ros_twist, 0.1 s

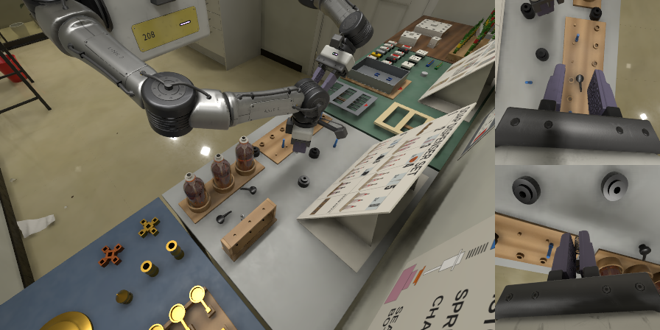R 542 103 99, 1 0 -100, 50 -87 1, 9. L 470 270 206, -5 -70 -71, -100 7 0, 32. Base. Camera 789 -329 608, -47 41 -78, 69 73 -3

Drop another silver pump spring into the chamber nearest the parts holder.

right_twist: {linear: {x: -0.131, y: -0.149, z: 0.153}, angular: {x: 0.00, y: 0.00, z: 0.00}}
right_gripper: {position: 0.007}
left_twist: {linear: {x: 0.000, y: 0.000, z: 0.000}, angular: {x: 0.00, y: 0.00, z: 0.00}}
left_gripper: {position: 0.032}
cmd_vel: {linear: {x: 0.000, y: 0.000}, angular: {z: 0.00}}
